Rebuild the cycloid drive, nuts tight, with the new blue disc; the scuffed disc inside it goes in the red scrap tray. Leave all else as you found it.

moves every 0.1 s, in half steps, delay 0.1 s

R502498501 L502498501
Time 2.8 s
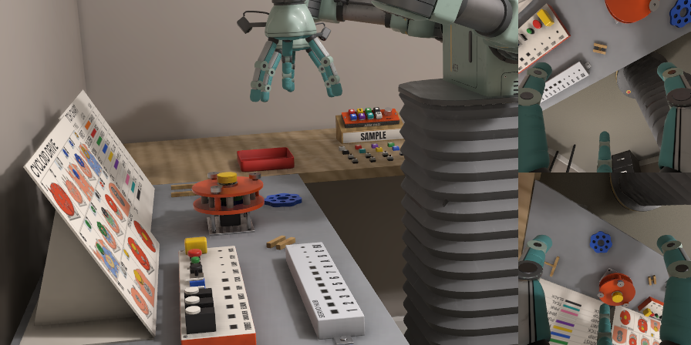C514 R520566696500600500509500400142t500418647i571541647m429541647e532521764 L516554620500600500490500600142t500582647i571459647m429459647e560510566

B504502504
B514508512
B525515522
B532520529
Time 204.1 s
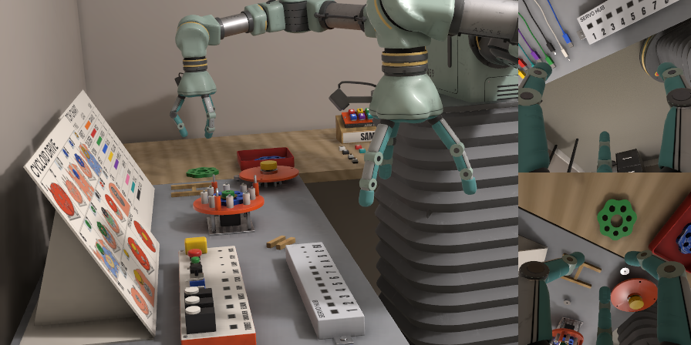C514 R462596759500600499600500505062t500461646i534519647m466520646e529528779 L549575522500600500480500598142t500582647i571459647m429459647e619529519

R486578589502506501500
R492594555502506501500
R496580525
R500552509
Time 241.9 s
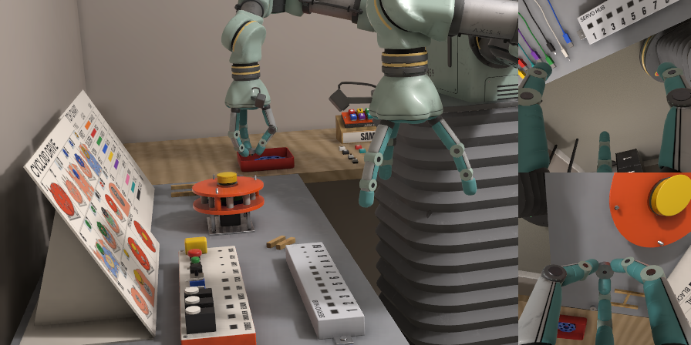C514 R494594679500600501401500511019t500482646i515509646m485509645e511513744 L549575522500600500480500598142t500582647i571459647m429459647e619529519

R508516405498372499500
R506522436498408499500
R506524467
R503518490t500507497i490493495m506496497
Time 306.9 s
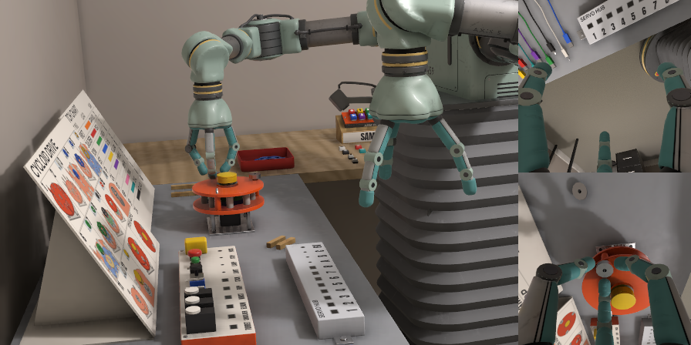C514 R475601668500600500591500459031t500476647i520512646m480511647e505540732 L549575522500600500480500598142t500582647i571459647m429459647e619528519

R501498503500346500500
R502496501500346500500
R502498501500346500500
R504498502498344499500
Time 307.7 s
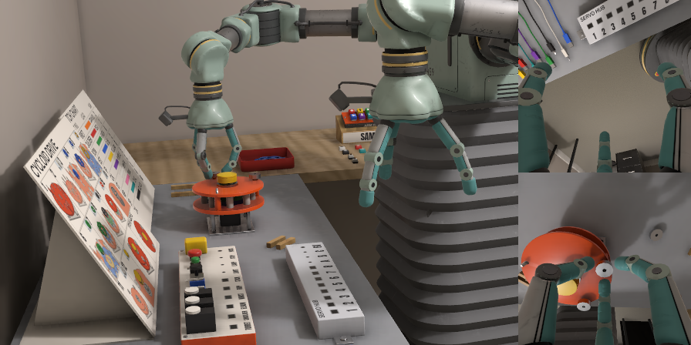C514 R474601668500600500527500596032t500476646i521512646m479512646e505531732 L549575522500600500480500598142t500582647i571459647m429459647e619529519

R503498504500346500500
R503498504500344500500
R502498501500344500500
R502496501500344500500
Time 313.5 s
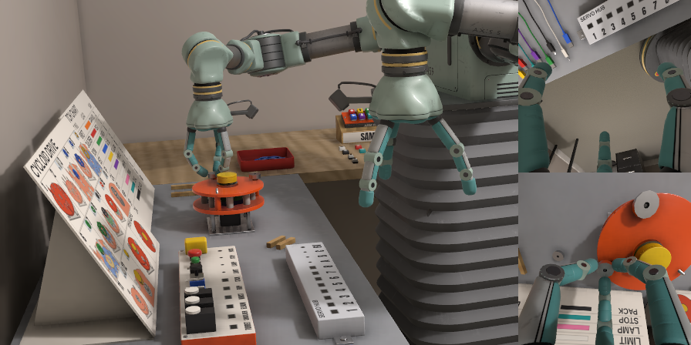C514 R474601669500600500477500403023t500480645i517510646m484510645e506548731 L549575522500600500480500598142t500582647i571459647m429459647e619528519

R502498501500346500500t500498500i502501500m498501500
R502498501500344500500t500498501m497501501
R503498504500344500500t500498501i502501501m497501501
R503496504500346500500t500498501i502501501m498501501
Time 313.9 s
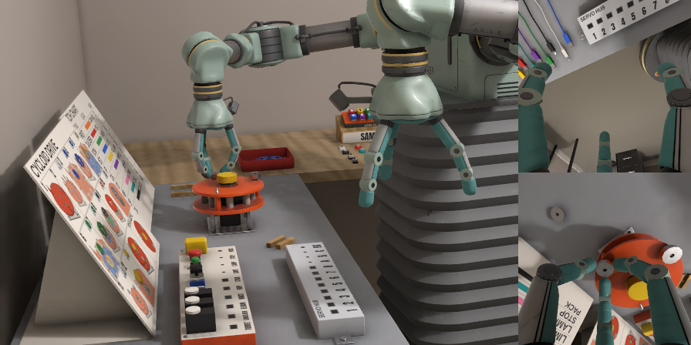C514 R474601668500600500557500418027t500478646i519511646m482511645e505543732 L549575522500600500480500598142t500582647i571459647m429459647e619528519

R503496504498346499500
R501496503498346499500m499501500
R501498503500344500500
R501496503500344500500
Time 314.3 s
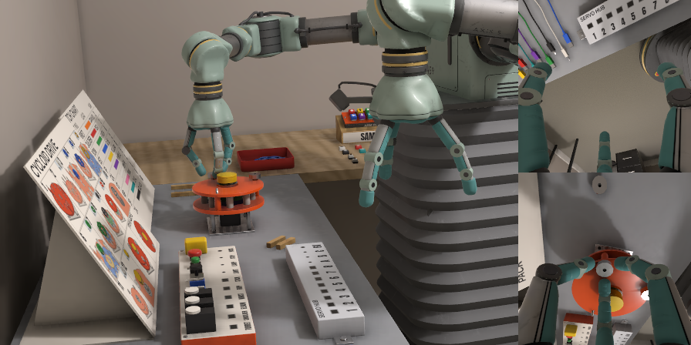C514 R475601668500600500599500490031t500476647i520512647m480512646e505538732 L549575522500600500480500598142t500582647i571459647m429459647e619528519

R504498502500344500500
R504496502500346500500
R501498503500346500500
R501496503500346500500
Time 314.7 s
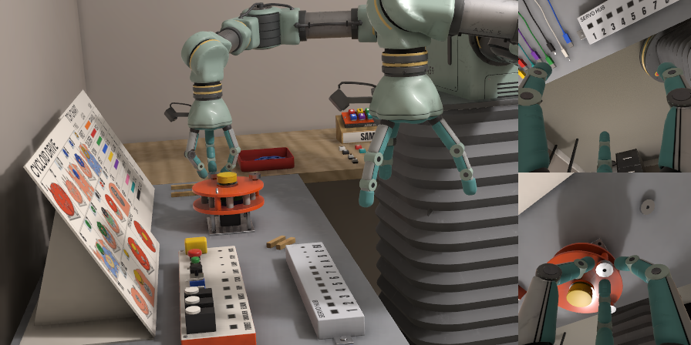C514 R475601668500600500573500569032t500476647i520512647m479512646e505532732 L549575522500600500480500598142t500582647i571459647m429459647e619528519

R501498503500344500500e501482494
R504496502500344500500
R504498502498344499500
R502496501498346499500
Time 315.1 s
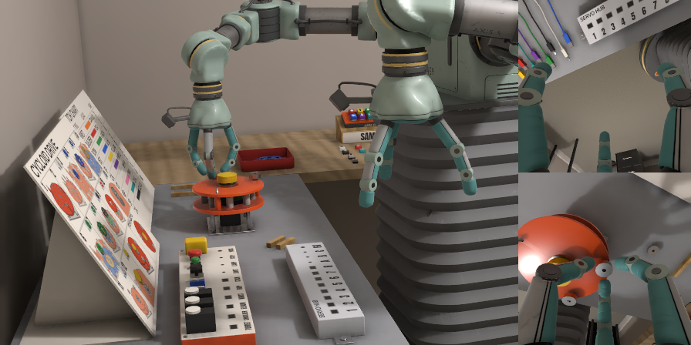C514 R474601668500600500496500600032t500476647i520512647m479512646e505529731 L549575522500600500480500598142t500582647i571459647m429459647e619529519

R501498503500346500500
R501496503500346500500
R503498504500344500500
R501498503500344500500
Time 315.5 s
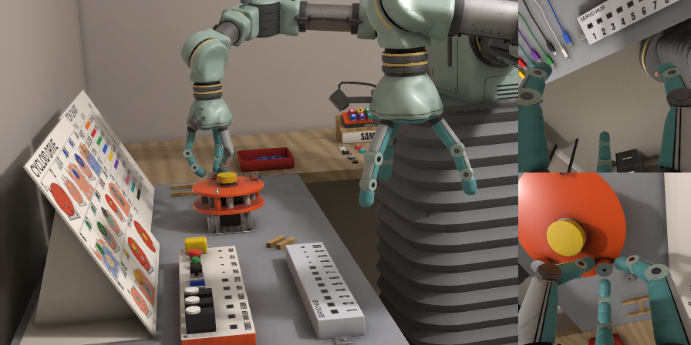C514 R475601668500600500422500563032t500476647i520512647m479512646e505525730 L549575522500600500480500598142t500582647i571459647m429459647e619529519

R501498503500352500500
R502498501500392500500
hold
hold
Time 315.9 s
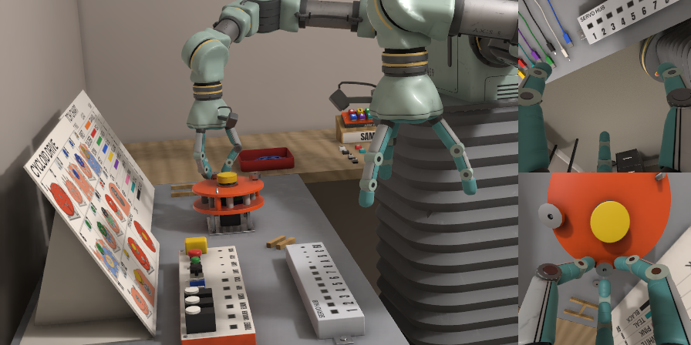C514 R475601668500600500401500488032t500476647i520512647m479512646e505523729 L549575522500600500480500598142t500582647i571459647m429459647e619529519

hold
R503498504500498500500
hold
hold
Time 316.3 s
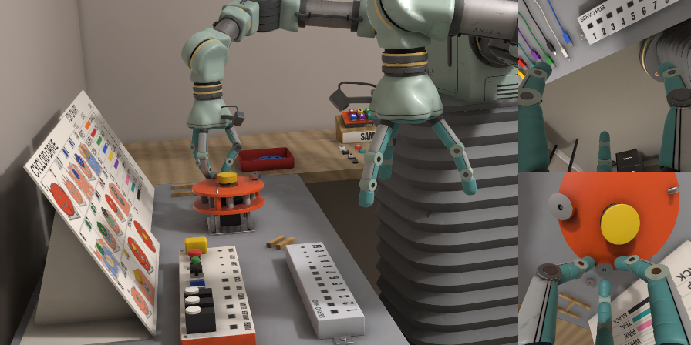C514 R475601668500600500403500477032t500476647i520512647m479512646e505522729 L549575522500600500480500598142t500582647i571459647m429459647e619529519

Rt500505500i496497500m503498500
R501500503
R501502503t500505500i496497500m503498500
R501504503500502500500t500503500i497498500m504498500
R502504501500518500500t500501500i499500500m501499500
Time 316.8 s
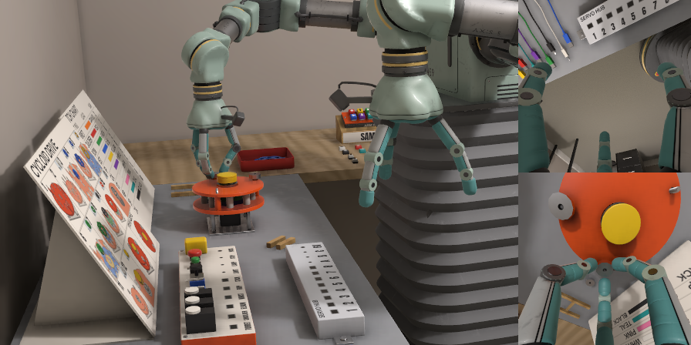C514 R475601668500600500403500477024t500481647i517510647m482511646e505523729 L549575522500600500480500598142t500582647i571459647m429459647e619529519

R501504503500540500500t500503498i495497497m503498498
R501502503500576500500t500505498i493496497m504498498
R501500503500610500500t500505498i493496497m505497498
R503500504499634502500t500506498i492497497m505496498
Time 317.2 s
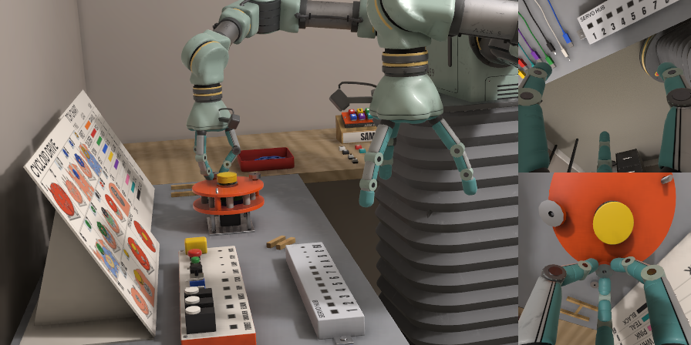C514 R474602668500600501400500495021t500482646i516509646m484510645e505524729 L549575522500600500480500598142t500582647i571459647m429459647e619529519

R503500504499644502500t500507497i491496496m506495497e497526505
R503500504499648502500t500508496i490495495m507495496
R501498503500650500500t500509496i489494494m509494495
R501500503500652500500t500510496i488493494m510493495
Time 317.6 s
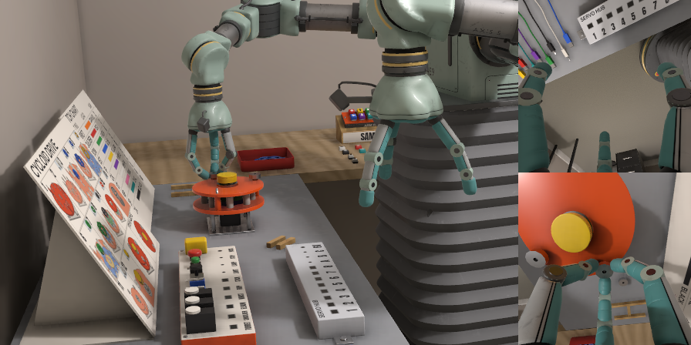C514 R475602668500600500424500565019t500482646i515509646m485509645e505526730 L549575522500600500480500598142t500582647i571459647m429459647e619528519

R501498503500652500500m509493495
R502498501500652500500
R502498501500650500500
R502498501499650502500
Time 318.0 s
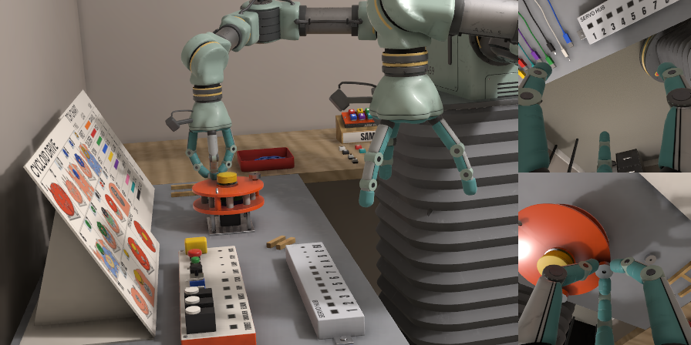C514 R475602668500600500497500600019t500483646i515508646m485509645e505530731 L549575522500600500480500598142t500582647i571459647m429459647e619528519

R501498503499650502500
R501498503500652500500
R501498503500652500500
R501498503500652500500e501538498
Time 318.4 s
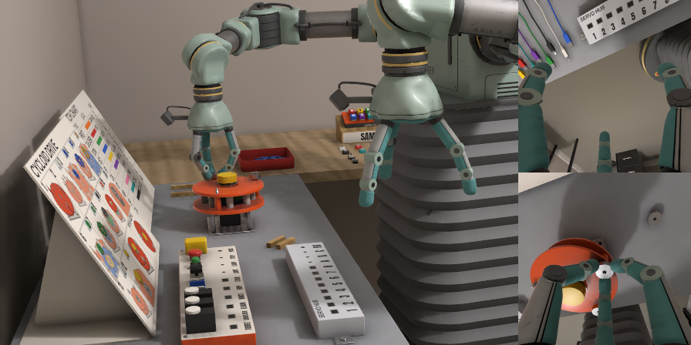C514 R475602668500600500572500569019t500483646i515509646m485509645e505533732 L549575522500600500480500598142t500582647i571459647m429459647e619528519

R501498503500652500500
R501498503500650500500
R501498503500650500500
R502498501500650500500
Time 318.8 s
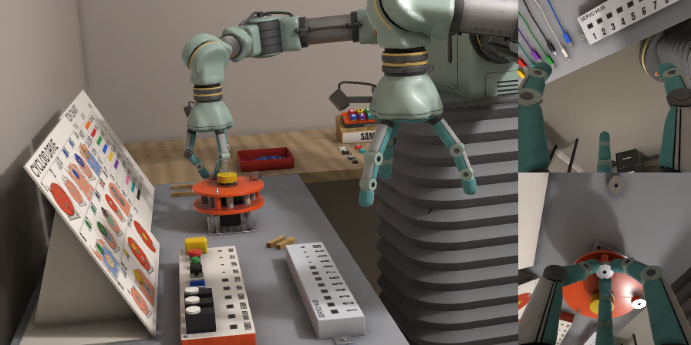C514 R475602668500600500600500493019t500483646i515509646m485510645e505539732 L549575522500600500480500598142t500582647i571459647m429459647e619528519

R502498501500652500500m509491495
R502498501500652500500
R501498503500652500500t500508496i489494494m507491496
R501498503500650500500t500506497i491496496m504493497
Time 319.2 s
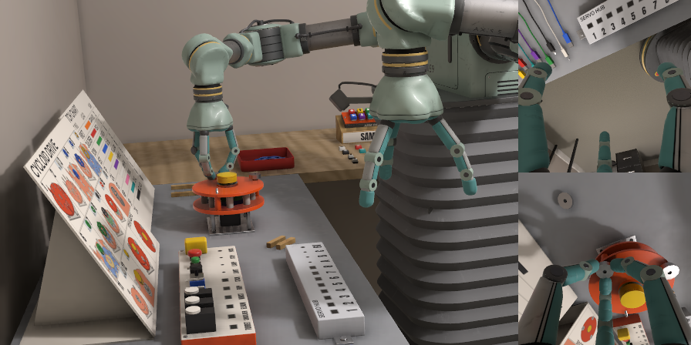C514 R475602668500600500562500422019t500483646i516508646m485510645e505544732 L549575522500600500480500598142t500582647i571459647m429459647e619528519

R503498504500650500500m503493497
R504498502500650500500i489498495
R504498500500644500500t500507497i486500495m505495497
R500498500500606500500t500508497i486502495m508491496
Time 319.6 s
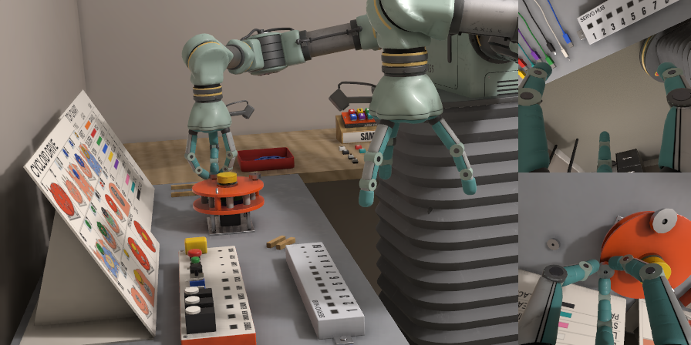C514 R475602669500600500484500401019t500483646i517504646m484510645e506549731 L549575522500600500480500598142t500582647i571459647m429459647e619528519

Rt500509496i484503494m509489494
R499498502i484504494m508488494
R499498502499508502500t500508496i484505494m508487494
Ri483506495m507487495
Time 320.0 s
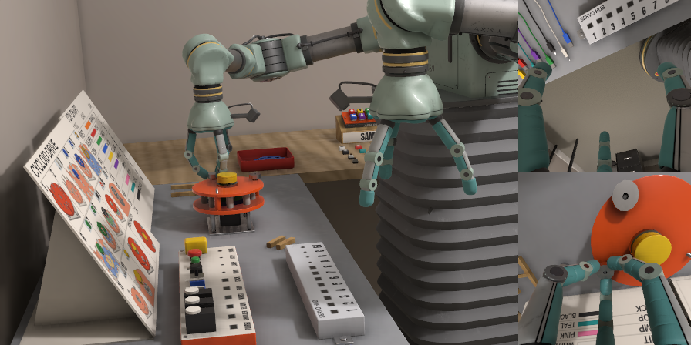C514 R475602669501600500442501418018t500484646i517503645m485511645e507552731 L549575522500600500480500598142t500582647i571459647m429459647e619528519

hold
hold
Rt500504498i493500497m504494497
R499496502t500499500i500499500m501500500
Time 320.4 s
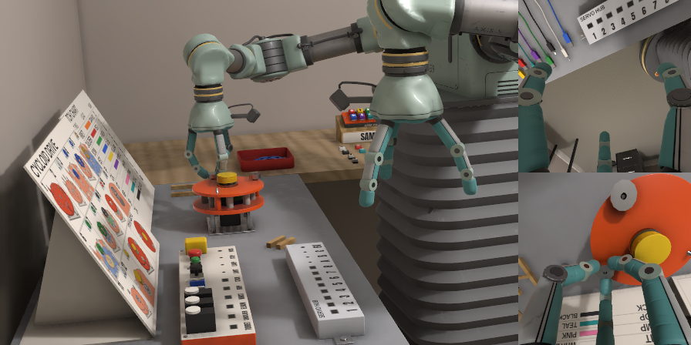C514 R475602669500600500441500419018t500484645i516503645m485511645e507552731 L549575522500600500480500598142t500582647i571459647m429459647e619528519

Rt500498500i501501500m499501500
R500492500500500500500t500498500i502503500m497501500
R502478501t500497500i502504500m496501500
R500464504500494500500
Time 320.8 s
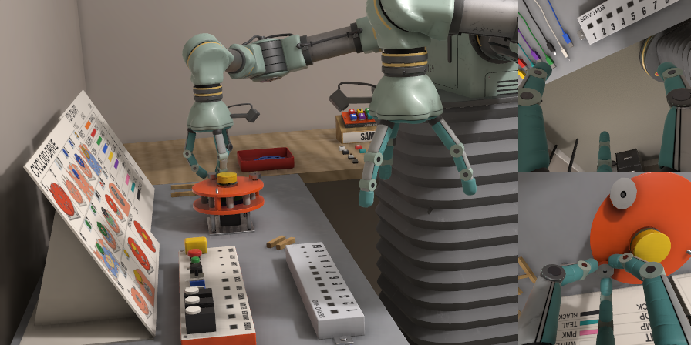C514 R474602668500600500441500419023t500481646i520503646m484512645e507552731 L549575522500600500480500598142t500582647i571459647m429459647e619528519

R494454526500456500500t500498500i501502500m499500500
R484454550500414500500t500497500i501504500m498500500
R474464572500382500500i501505501m498500501
R468478585500368500500t500497501i501505501
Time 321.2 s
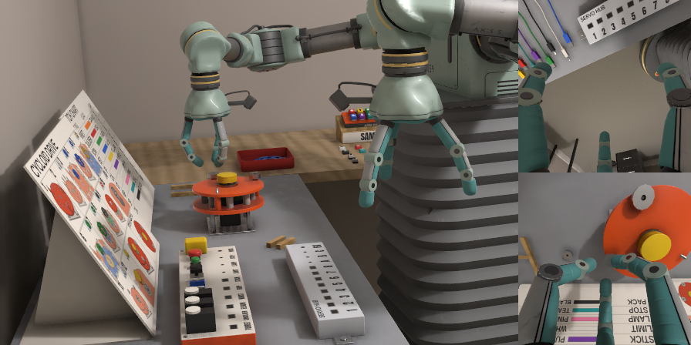C514 R473595673500600500465500406028t500478646i521507646m481513645e506546733 L549575522500600500480500598142t500582647i571459647m429459647e619528519

R465494590500362500500m498500501
R465508590500360500500i500502500
R469530583500360500500
R474552568500360500500i500501500
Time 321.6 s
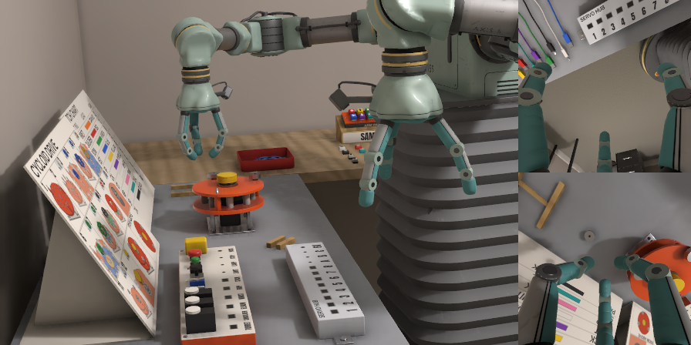C514 R467595686500600500539500408032t500476647i521511646m479512646e508539743 L549575522500600500480500598142t500582647i571459647m429459647e619528519

R483572547500360500500
R492584529500360500500
R497590514500364500500
R501586507500374500500
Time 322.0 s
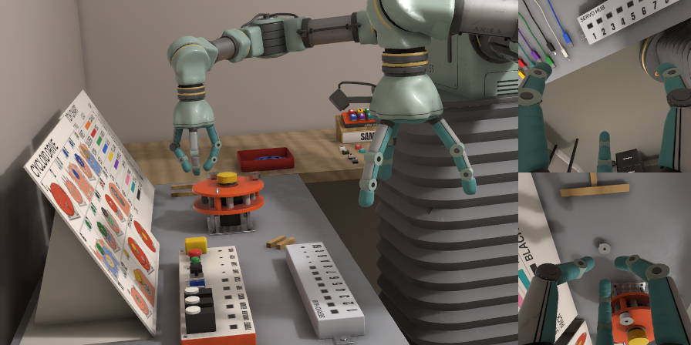C514 R464606694500600500592500461033t500475647i521512646m479512646e509540748 L549575522500600500480500598142t500582647i571459647m429459647e619528519

R503560504500410500500
R501532503
R502510501499480502500
hold
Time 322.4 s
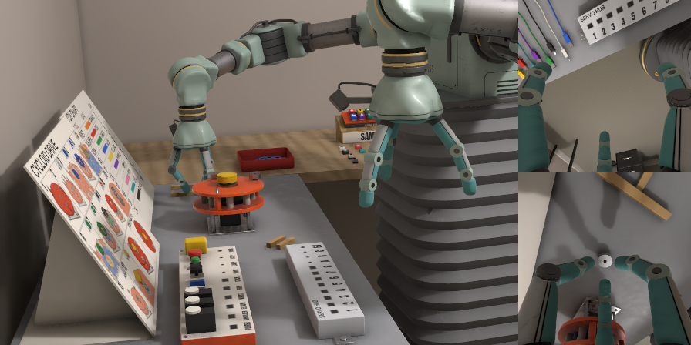C514 R464616694500600500600500508033t500475647i521512646m479512646e509544747 L549575522500600500480500598142t500582647i571459647m429459647e619528519

hold
hold
R503512504 Le491512500
R504526505
R504538505
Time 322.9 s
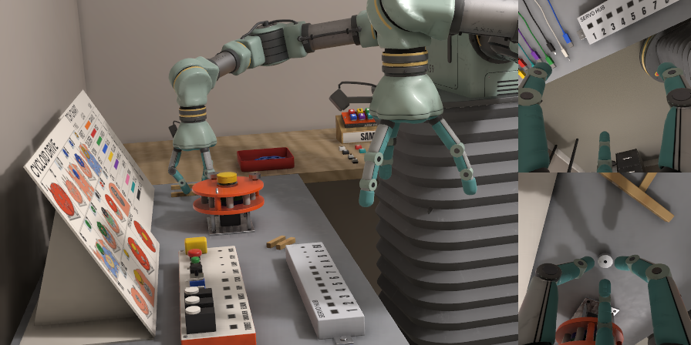C514 R464616694500600500600500509033t500475647i521512646m479512646e509544747 L549575522500600500480500598142t500582647i571459647m429459647e619528519

R503538504
R502528501
R502518501
R502506501
